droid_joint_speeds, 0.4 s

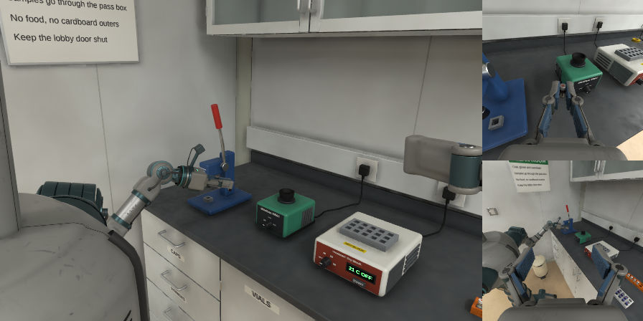R joints 71 42 -2 105 -52 85 -13, 375 -202 506, 2 99 -11, 100 -1 2, 96. L joints -8 37 51 115 -114 60 -18, 440 588 161, 96 4 -29, 4 -100 1, 10. Torso joints 330. Base. Camera 133 -375 573, 33 89 -31, 94 -34 1

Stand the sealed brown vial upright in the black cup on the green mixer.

[0.00, 0.00, 0.00, 0.00, 0.00, 0.00, 0.00, 0.00, 0.20, 0.14, -0.31, 0.00, -0.07, -0.02, 0.17, 1.00, 0.000, 0.000, 0.000, 0.000]
